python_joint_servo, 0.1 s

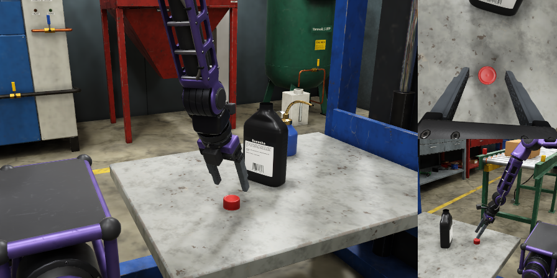R joints 13 88 15 79 127 7 4, 597 50 63, 37 27 -89, 57 -82 -1, 61. Torso joints 59. Camera 223 -686 432, 38 87 -31, 92 -40 -1
arm.servo_j([0.228, 1.529, 0.260, 1.376, 2.212, 0.125, 0.075])
arm.gripper.move(0.061)
torso.move(0.059)

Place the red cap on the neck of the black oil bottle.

arm.servo_j([0.225, 1.531, 0.254, 1.375, 2.214, 0.130, 0.076])
